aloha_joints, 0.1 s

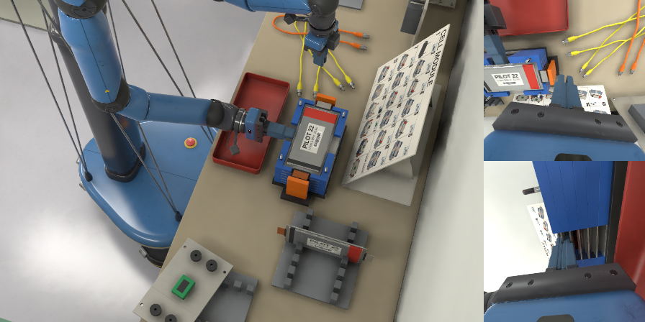R joints -33 -7 66 52 45 -132, 510 -84 85, 100 -1 0, 0 0 -100, 2. L joints -14 19 96 0 -113 -1, 535 100 198, 5 -1 -100, 27 96 0, 4. Torso joints 802. Base. Camera 704 -1035 1677, -16 46 -87, 95 31 -2
[-0.250, 0.340, 1.681, -0.002, -1.969, -0.024, 0.04, -0.574, -0.118, 1.144, 0.904, 0.778, -2.307, 0.02, 0.802, 0.000, 0.000, 0.000]

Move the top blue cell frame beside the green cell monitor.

[-0.250, 0.339, 1.683, -0.002, -1.969, -0.024, 0.07, -0.574, -0.122, 1.155, 0.902, 0.780, -2.308, 0.00, 0.802, 0.000, 0.000, 0.000]
